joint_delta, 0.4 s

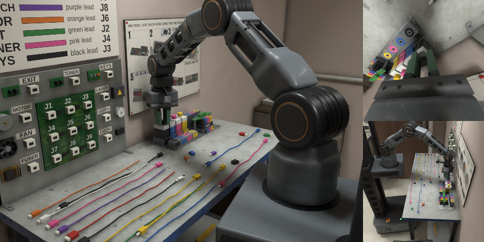R joints 29 46 78 0 56 11, 543 -264 940, 0 0 -100, 64 76 0, 18. Torso joints 530. Base. Camera 4 690 1301, 42 -85 -32, -90 -44 0

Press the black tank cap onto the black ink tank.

R500501500498500501515 B500500500
